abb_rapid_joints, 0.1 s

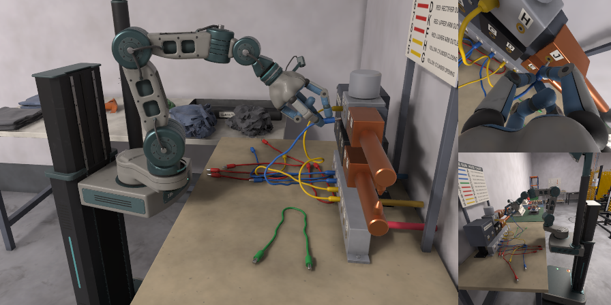R joints 26 -53 -20 121 13 33 93, 606 54 279, 71 15 -69, 21 -98 0, 3, tips 0 -10 158, 28 0 159, 0 12 157, 23 0 98. Torso joints 555. Base. Camera 758 -962 601, -35 86 -38, 93 36 -2
MoveAbsJ [26.1,-52.6,-20.4,120.7,12.5,33.4,93.3], vmax, fine, tool0;
g_MoveTo 3.0;
Set_thumb [0.0,-9.8,158.4];
Set_index [27.8,0.0,158.8];
Set_middle [0.0,12.2,157.4];
Set_ring [23.4,0.0,98.2];
Set_torso [554.9];
Set_base [0.0,0.0,0.0];

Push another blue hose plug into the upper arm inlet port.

MoveAbsJ [26.2,-52.5,-20.2,120.6,12.5,33.1,93.1], vmax, fine, tool0;
g_MoveTo 0.0;
Set_thumb [0.0,2.2,151.8];
Set_index [25.9,0.0,158.3];
Set_middle [0.0,-5.3,147.1];
Set_ring [23.5,0.0,99.0];
